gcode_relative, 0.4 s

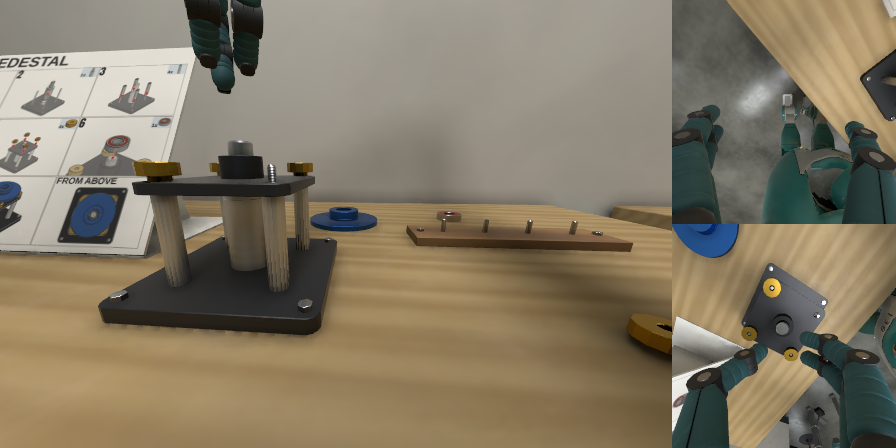R 369 -121 178, 0 1 -100, -98 21 0, 34, tips 0 -26 146, 12 24 147, -12 25 147. L 330 149 178, 0 0 -100, 0 -100 0, 126, tips 0 75 145, 12 -74 147, -12 -74 147. Base. Camera 170 -61 101, 74 -62 -26, -65 -76 0

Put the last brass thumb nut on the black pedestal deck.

T1 G91 G1 X-0.3 Y-1.5 Z0.1 A0.0 B0.0 C0.0 S34.0
